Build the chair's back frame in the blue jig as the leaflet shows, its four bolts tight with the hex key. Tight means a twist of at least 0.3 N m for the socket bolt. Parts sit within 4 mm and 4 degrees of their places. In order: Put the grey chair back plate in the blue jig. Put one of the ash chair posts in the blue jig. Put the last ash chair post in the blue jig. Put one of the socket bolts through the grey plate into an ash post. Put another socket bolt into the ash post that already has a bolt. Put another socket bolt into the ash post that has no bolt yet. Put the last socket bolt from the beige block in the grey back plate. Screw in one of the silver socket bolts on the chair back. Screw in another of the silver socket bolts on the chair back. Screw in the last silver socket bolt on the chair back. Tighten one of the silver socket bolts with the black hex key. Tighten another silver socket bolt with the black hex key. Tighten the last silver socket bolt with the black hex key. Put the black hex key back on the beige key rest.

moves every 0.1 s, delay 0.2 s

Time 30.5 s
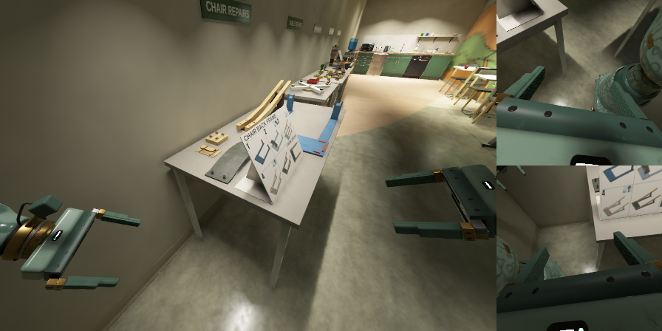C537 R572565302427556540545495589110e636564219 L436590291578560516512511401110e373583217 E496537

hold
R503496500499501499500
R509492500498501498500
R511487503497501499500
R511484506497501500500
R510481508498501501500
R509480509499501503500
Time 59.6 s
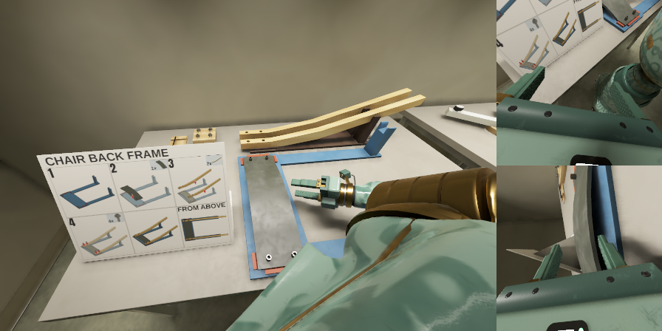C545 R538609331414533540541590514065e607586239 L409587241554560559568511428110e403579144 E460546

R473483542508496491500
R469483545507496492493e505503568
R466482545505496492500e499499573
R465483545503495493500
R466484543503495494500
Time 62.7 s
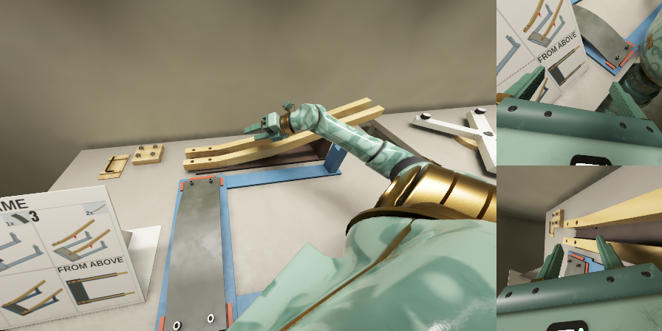C545 R503592376418549529557572538056e601574311 L409586240553560559568511428110e404579145 E460546

B498485498
hold
hold
hold
hold
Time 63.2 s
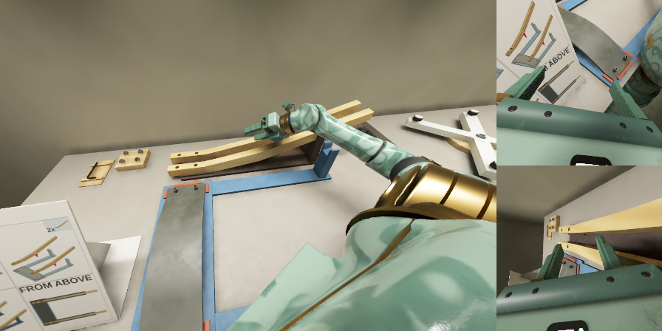C545 R503592376418549529557572538056e600575310 L409586240553560559568511428110e403579144 E460546

hold
hold
hold
E501501
E516502
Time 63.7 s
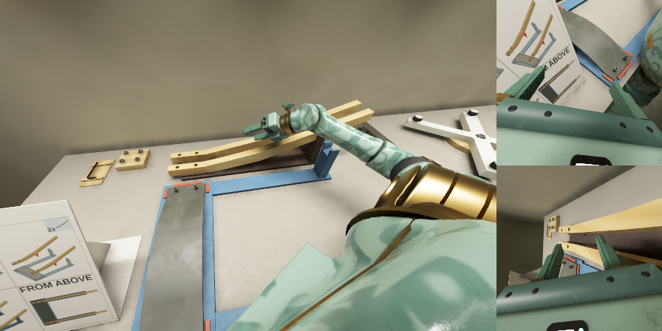C545 R503592376418549530557572538056e600575311 L409587241554560559568511428110e403579144 E460546

E544505
E574508
E590510
E585510
E559507
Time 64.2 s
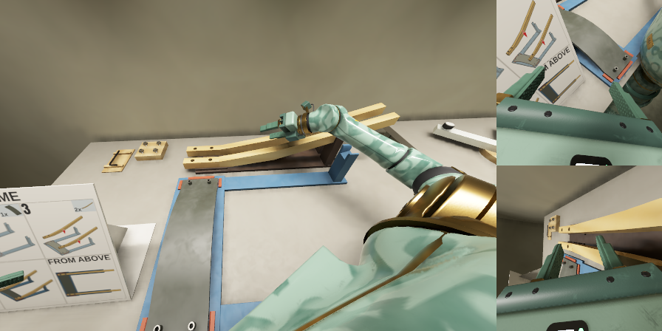C547 R540591372428549548565572523056e618574284 L416586263566560544549511413110e386578170 E474547

hold
hold
hold
hold
hold
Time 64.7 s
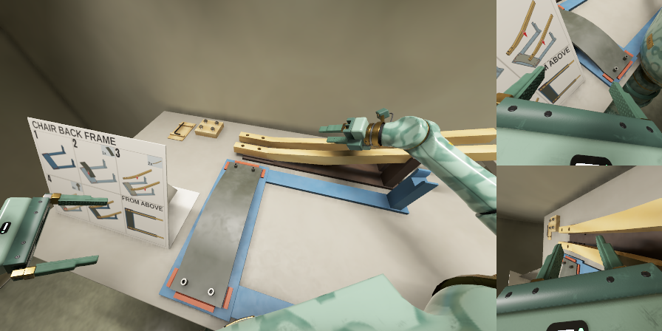C548 R568590361439549562568572510056e627573260 L425585280574560530530511405110e377578195 E486549

hold
R502502496499492492500
R505505493498484484500
R508504491499480481500
R511503490501477480500
R513502488503473478500
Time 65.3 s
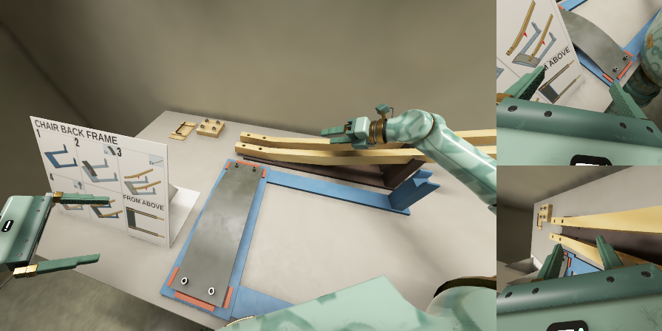C548 R570592359439561550577559522056e630564264 L425585280574560530530511405110e377578195 E486549

R514502488505469477500
R514502489506467478500
R513503490507466479500
R511504492509465480500
R508504493509465481500
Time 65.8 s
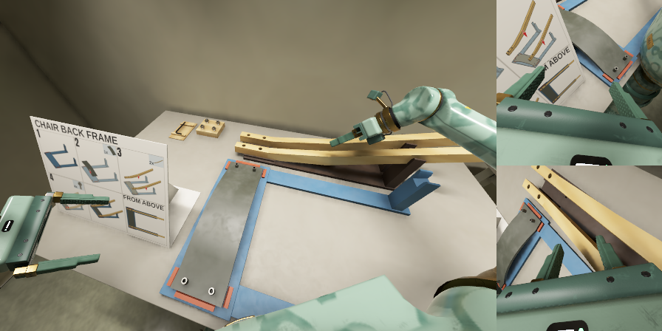C548 R577593353447581525569524569056e630554271 L425585280574560530530511405110e377578195 E486549

R507504495508468483500
R504504497506473487500
R502503498503484493500
hold
R500500499500499499500
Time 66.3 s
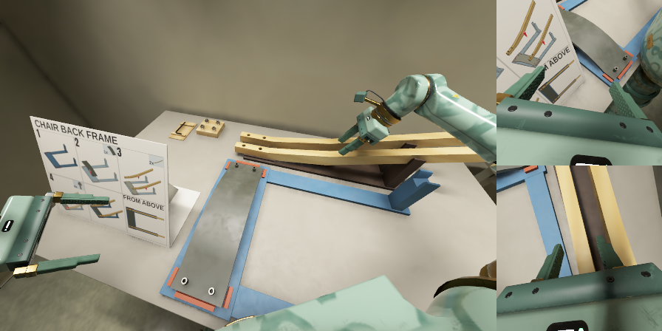C548 R580595351460591511529501596056e627554277 L425585280574560530530511405110e377578195 E486549

hold
R500499500
R500501500
R499510500
R498519499
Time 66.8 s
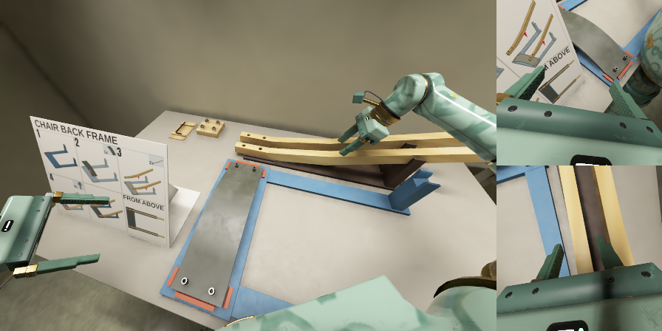C548 R580596351461591511528500596056e627554277 L425585280574560530530511405110e377578195 E486549

R498526500501500500500
R498528500
R498524500
R497519500
R498511500
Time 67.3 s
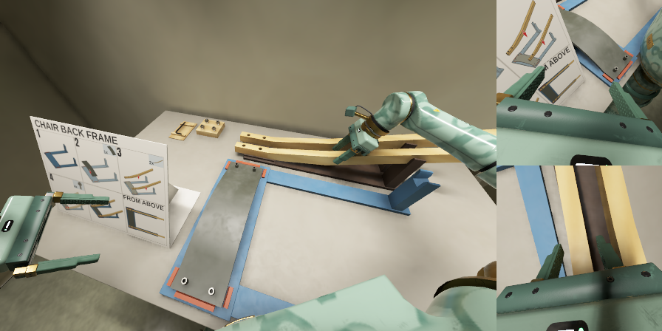C548 R579608351461591512528500596056e626558277 L425585280574560530530511405110e377578195 E486549

hold
hold
R501499500500500500482
hold
hold
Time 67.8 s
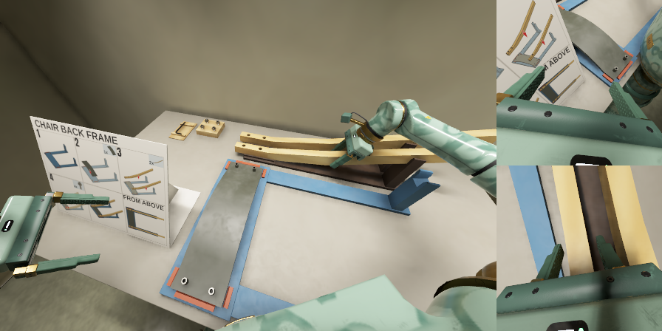C548 R579611351461591512528500596039e626560277 L425585280574560530530511405110e377578195 E486549

hold
R499499500500500500479
hold
hold
hold
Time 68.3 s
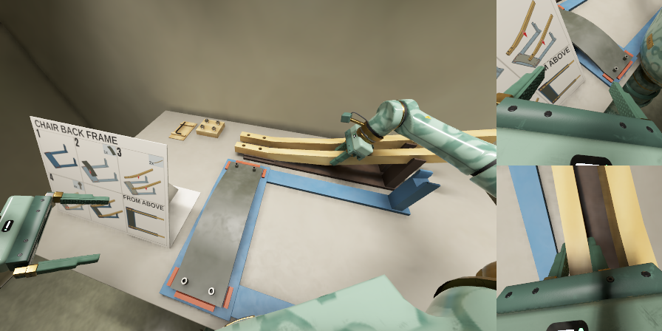C548 R579611351461591512528500596030e625560277 L425585280574560530530511405110e377578195 E486549

R500499499500500500490
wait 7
R500486499
R500473499
R499464499501501501500
R497463497502502502500
R495468491502503504500e508489490
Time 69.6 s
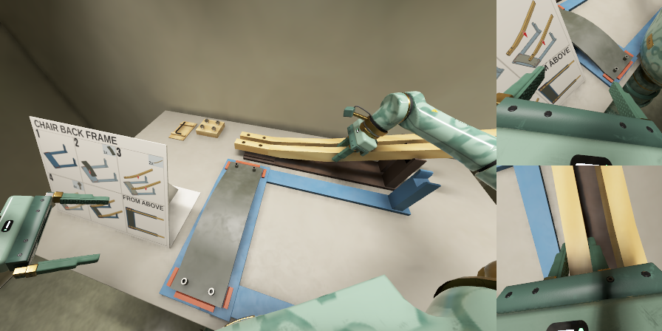C548 R578601351461591513529499596030e626556277 L425585280574560530530511405110e377578195 E486549

R492476483502503505500
R490488474
R490497468
R491507467498498498500
R494513468497496496500
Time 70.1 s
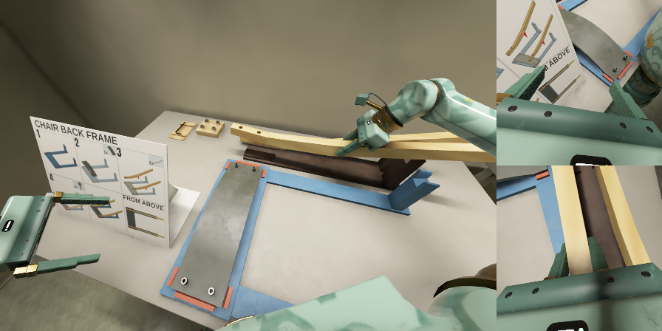C548 R574594342457588517533498594030e632546268 L425585280574560530530511405110e377578195 E486549

R497516472497496496500
R499515478498496497500
R500509486
hold
R500498499500500499500
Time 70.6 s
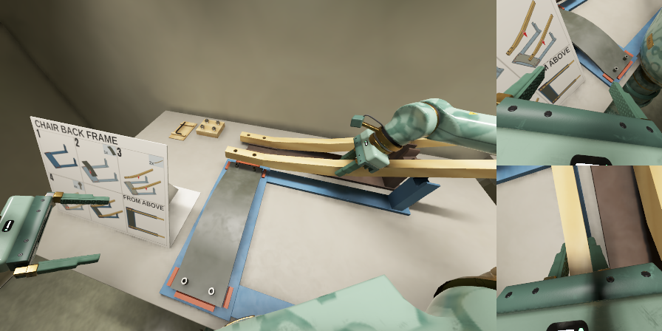C548 R572601329460591512528500596030e634536265 L425585280574560530530511405110e377578195 E486549

hold
hold
hold
hold
R501498500
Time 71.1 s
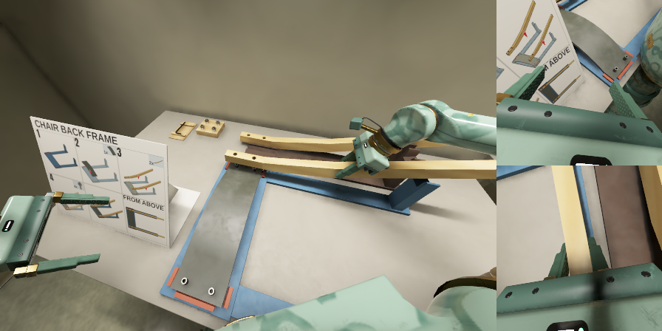C548 R572601329461591512528500596030e634536265 L425585280574560530530511405110e377578195 E486549

hold
hold
hold
R500503500
R501507500
R501509500
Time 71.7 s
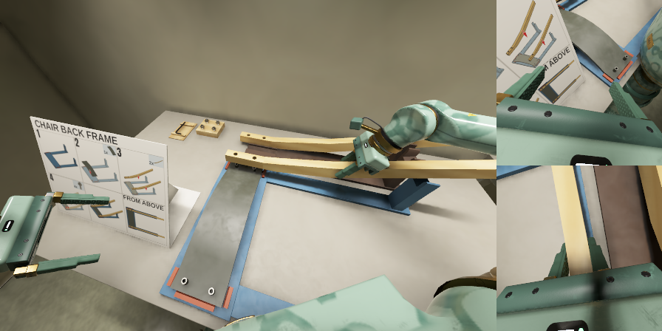C548 R572602330461591512528499596030e634537265 L425585280574560530530511405110e377578195 E486549

R500509499
R500508499
R500506499
R500505500
R500506500
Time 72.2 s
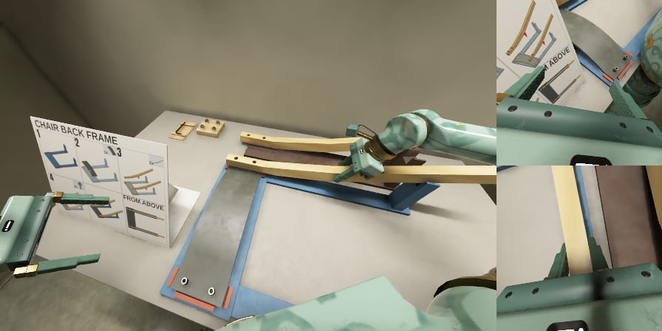C548 R572608329461591512528500596030e634540265 L425585280574560530530511405110e377578195 E486549

R500506499
R500506499
hold
hold
hold
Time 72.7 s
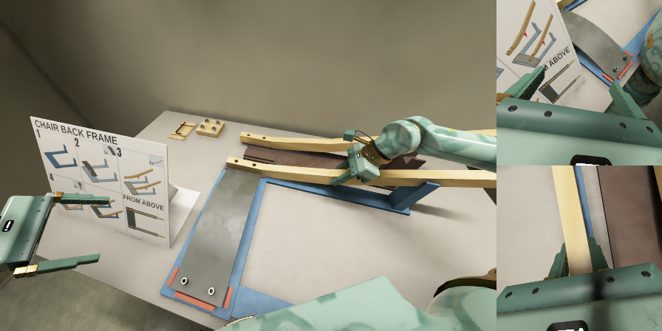C548 R572611329461591512528500596030e634543266 L425585280574560530530511405110e377578195 E486549

R500494499
R500490499
R500487500
R500489500
R500492500
hold
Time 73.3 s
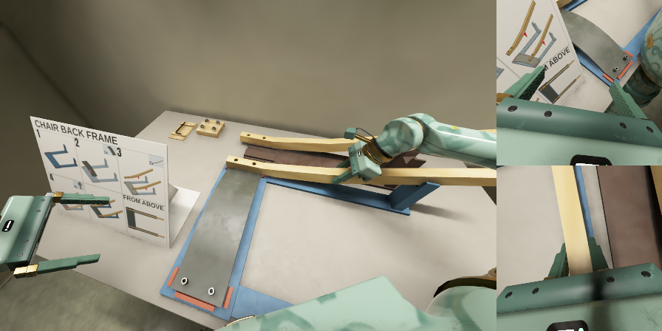C548 R572608330461591512528499596030e634540266 L425585280574560530530511405110e377578195 E486549

hold
R500498499
hold
R501500499
R501502499
R501504499
R500505499500501500500
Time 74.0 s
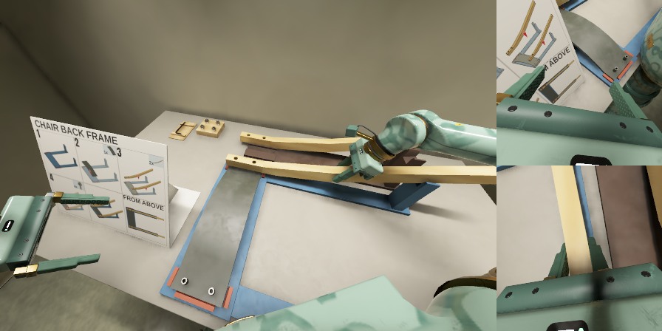C548 R572608329461591512528500596030e634540265 L425585280574560530530511405110e377578195 E486549

R499506499
R500505499
R500502500
hold
hold
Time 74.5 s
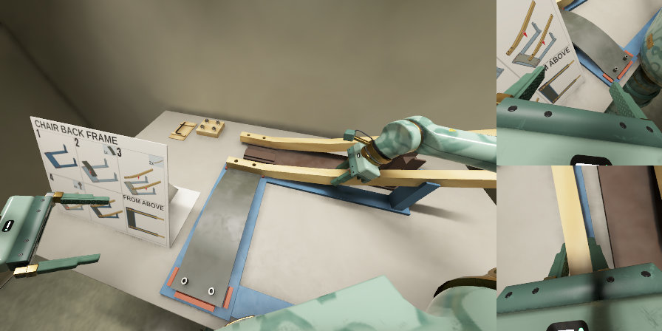C548 R572611329461591512528500596030e634542266 L425585280574560530530511405110e377578195 E486549

hold
hold
R500500499500500500515
R500500499500500500509
R500500499
hold
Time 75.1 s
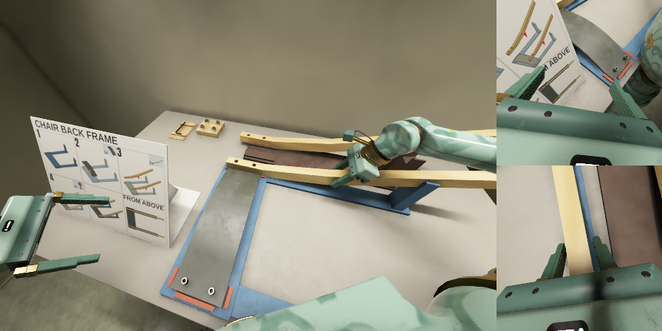C548 R572611329461591512528500596039e634543266 L425585280574560530530511405110e377578195 E486549

R500500500500500500517
hold
hold
hold
R500497499
R502487499
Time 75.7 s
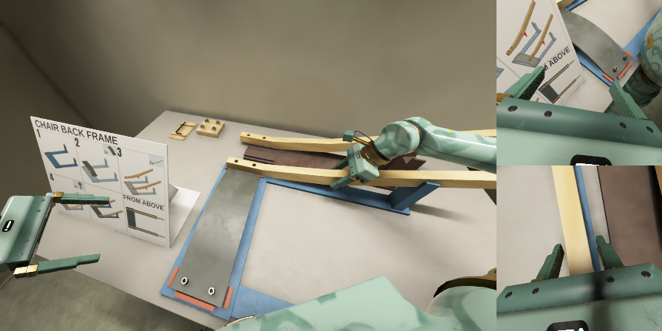C548 R572611329461591512528500596056e634543266 L425585280574560530530511405110e377578195 E486549

R504475499
R506465499
R506460501500500502500
R505461514503501506500
R504466527505501509500
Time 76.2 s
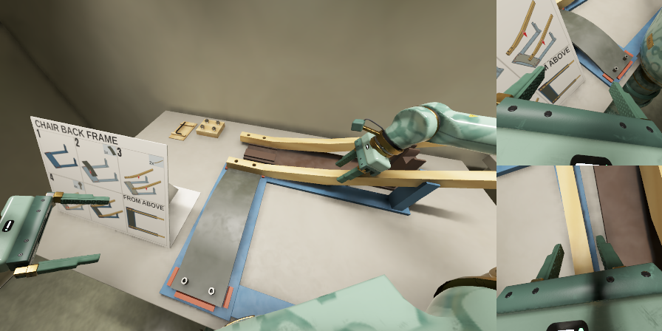C548 R574598330460591512528500596056e634531264 L425585280574560530530511405110e377578195 E486549

R504477532505500509500
R505486530504500506500
R505492527503501504500
R506495525503501503500
R508499528
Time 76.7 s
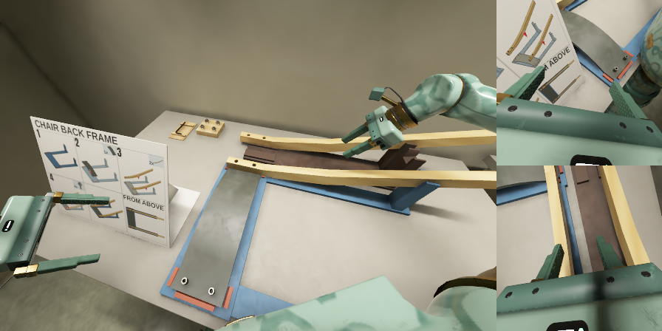C548 R577586344449584519530496595056e633543267 L425585280574560530530511405110e377578195 E486549

R509502530
R508504528
R508506524499500498500
R508507520499500497500
R508508518498500496500
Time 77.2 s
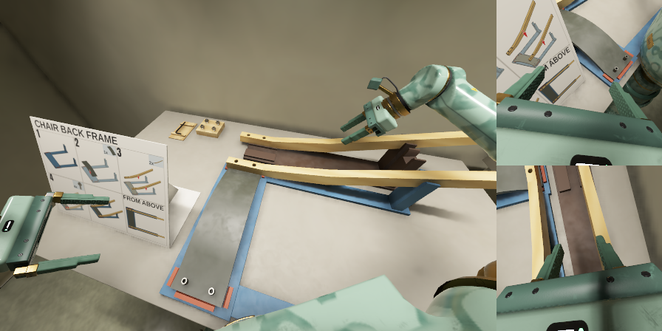C548 R581588359449584519529496595056e626556278 L425585280574560530530511405110e377578195 E486549

R508510516498500495500
R508511515497500494500
R508513513496500492500
R508512511496500492500
R505508506498500495500
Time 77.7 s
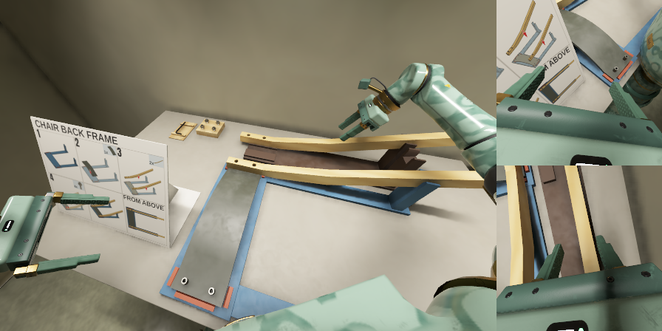C548 R585593366456589514529499596056e619557288 L425585280574560530530511405110e377578195 E486549

hold
R500500499500500499500
hold
hold
R498510500
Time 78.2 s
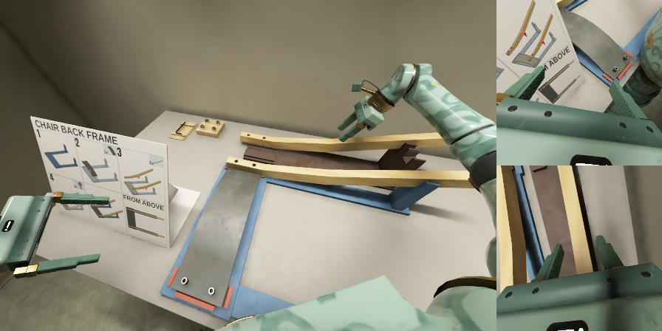C548 R587596368461591512529500596056e617557290 L425585280574560530530511405110e377578195 E486549

R497520499
R496527499
R496528500
R497525500500500499500
R497520500
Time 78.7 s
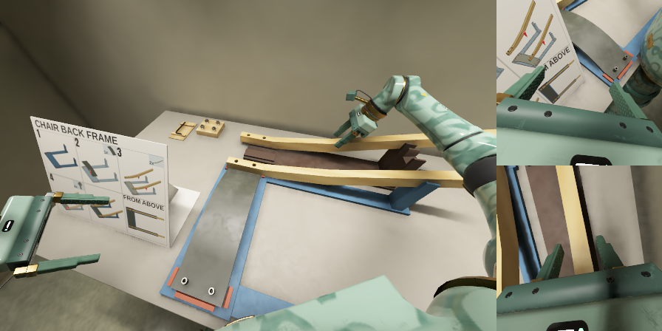C548 R585607368461591512529500596056e616561290 L425585280574560530530511405110e377578195 E486549

R499511500
R500504500
hold
hold
R500499500500500500482
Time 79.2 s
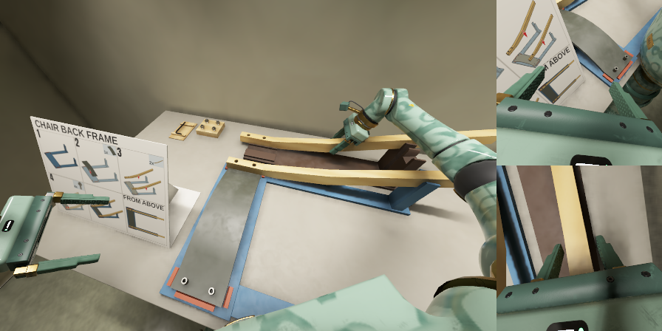C548 R584612368462592512529500596056e615563290 L425585280574560530530511405110e377578195 E486549

hold
hold
hold
R500499499500500500479
hold
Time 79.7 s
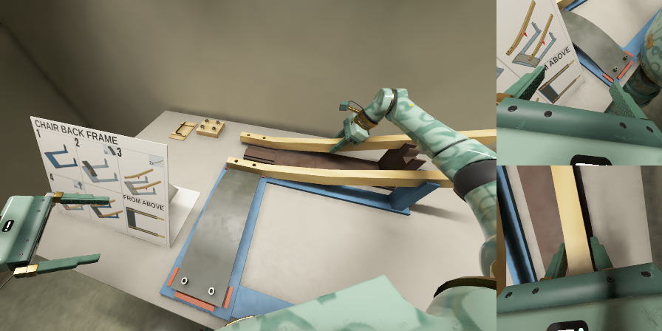C548 R584612368462592512529500596038e615563290 L425585280574560530530511405110e377578195 E486549

hold
hold
R500499500500500500490
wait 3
R500487499
R500475499
R500466500501500501500
R498464498501500503500
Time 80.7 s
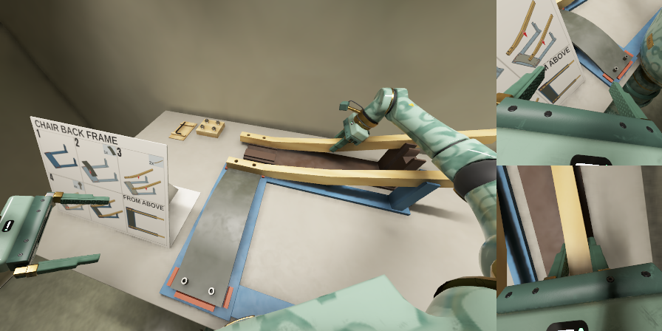C548 R584609368462592512528500596030e615561290 L425585280574560530530511405110e377578195 E486549

R494468493502499504500
R489476487502497505500
R482484476502491504500
R477488467501486501500e511500486
R477493462500483498500
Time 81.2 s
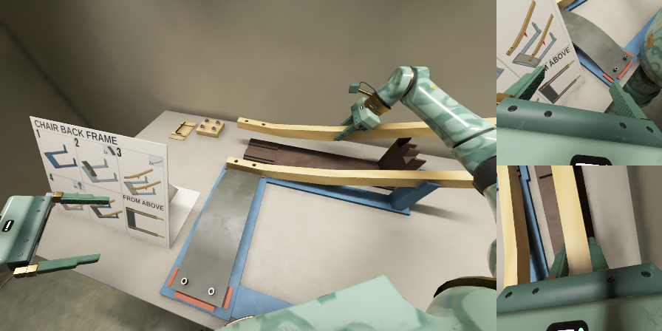C548 R581594364456589513525499597030e620557286 L425585280574560530530511405110e377578195 E486549

R478496461499483497500
R483498466498486496500
R487498472498489496500
R493498484499493498500
hold
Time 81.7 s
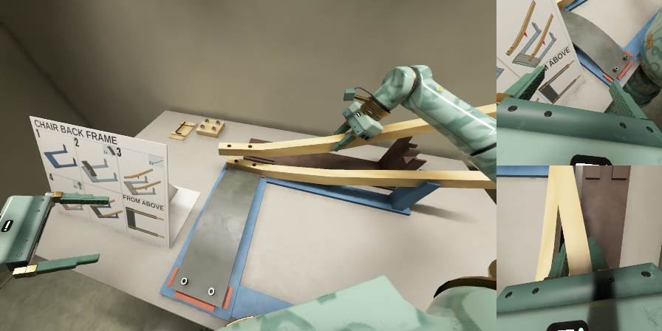C548 R570592346459591500497499600030e623555282 L425585280574560530530511405110e377578195 E486549

hold
hold
hold
B497503496
B491509489
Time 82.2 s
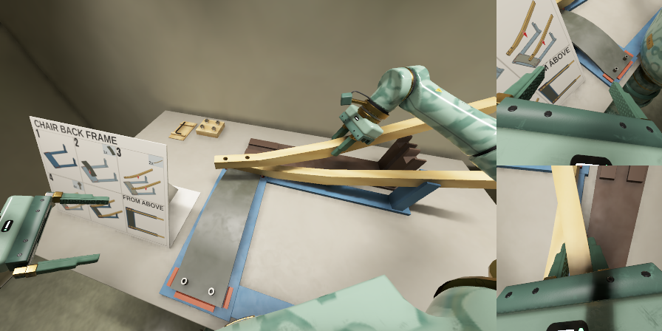C548 R568592344460592498493500600030e623555282 L425585280574560530530511405110e377578195 E486549

B485516481
B480522473
B475527466
B471532461
B467536457
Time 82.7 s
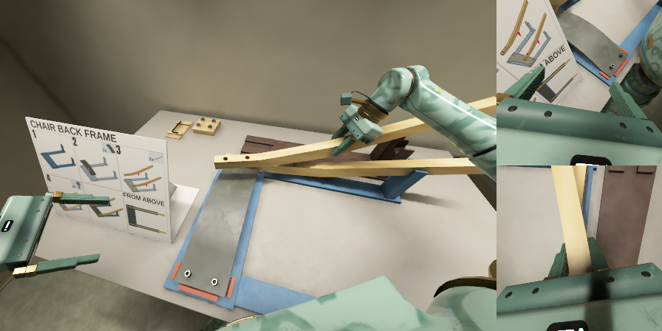C548 R568592344460592498493500600030e623555279 L425585280574560530530511405110e376578195 E486549

R499496498 B465538454
B465539453
B465539453
B466538455
B468535458
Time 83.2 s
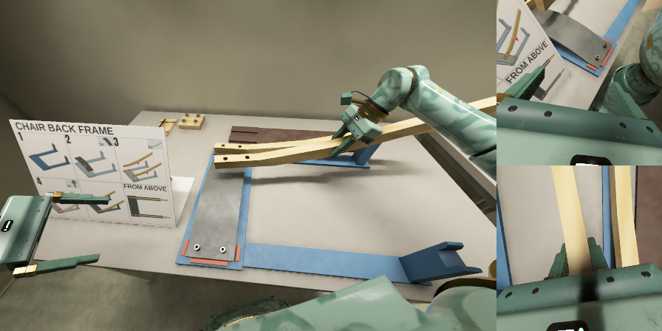C548 R568592344460592498493499600030e623555282 L425585280574560530530511405110e377578195 E486549

B472531463
B476526469
B481520477
B487513484
R501499500499500500500 B493507491
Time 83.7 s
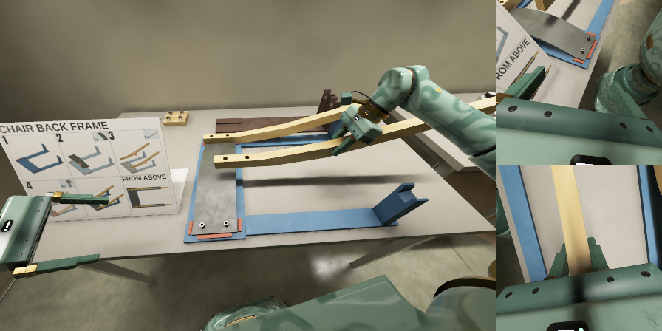C548 R568592344460592498493499600030e624555280 L425585280574560530530511405110e377578195 E486549

hold
hold
hold
hold
R497498488500499501500
